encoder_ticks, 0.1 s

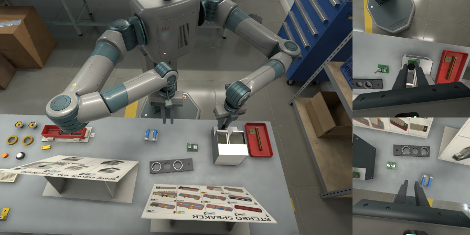R joints 95 47 -90 141 -93 95 -55, 433 -216 176, 14 -9 -99, -52 -85 0, 24. L joints 83 19 -85 102 84 -94 -113, 561 19 115, -1 0 -100, 27 96 0, 25. Torso joints 669. Base. Camera 823 -392 919, -45 25 -86, 50 87 0
3132,2584,1021,3656,990,3130,1424,24,2993,2264,1079,3209,3007,979,764,25,669,0,0,2048

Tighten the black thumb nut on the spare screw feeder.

3132,2584,1021,3656,990,3130,1424,23,2995,2267,1075,3211,3006,989,553,20,669,0,0,2048
